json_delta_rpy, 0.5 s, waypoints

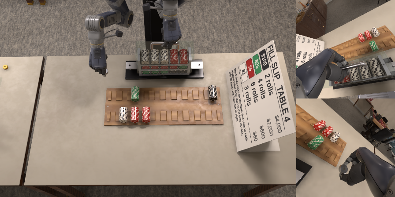R 346 -255 117, 0 0 -100, 100 1 0, 13, tips 15 27 124, 15 65 125, 7 45 63, -10 43 56, -22 42 51. L 271 29 220, -8 -15 -99, -96 -24 11, 0, tips 14 -44 122, 23 -50 124, 5 -46 121, -10 -43 56, -22 -42 51. Base. Camera 1061 -5 1303, -43 -3 -90, -1 100 -3

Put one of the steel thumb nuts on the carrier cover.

{"right": {"position": {"x": -0.4, "y": 0.0, "z": -5.3}, "rotation": {"roll": 0.0, "pitch": -0.1, "yaw": 0.0}, "grip": 0.00, "thumb": {"thumb_x": 1.1, "thumb_y": 14.0, "thumb_z": -3.9}, "index": {"index_x": 2.4, "index_y": -13.5, "index_z": -3.8}, "middle": {"middle_x": 0.0, "middle_y": 0.1, "middle_z": 0.0}, "ring": {"ring_x": -0.4, "ring_y": -0.5, "ring_z": 0.4}, "little": {"little_x": 0.6, "little_y": -0.7, "little_z": 0.2}}, "left": {"position": {"x": 0.5, "y": -0.3, "z": -3.7}, "thumb": {"thumb_x": -3.9, "thumb_y": -24.0, "thumb_z": -12.0}, "index": {"index_x": -4.7, "index_y": 19.5, "index_z": -9.9}, "middle": {"middle_x": -1.1, "middle_y": 11.5, "middle_z": -8.5}, "ring": {"ring_x": -0.1, "ring_y": -0.2, "ring_z": -0.1}, "little": {"little_x": 0.7, "little_y": 0.8, "little_z": 0.6}}, "base": {"forward": -0.2, "left": 0.0, "turn_left": 0.0}}
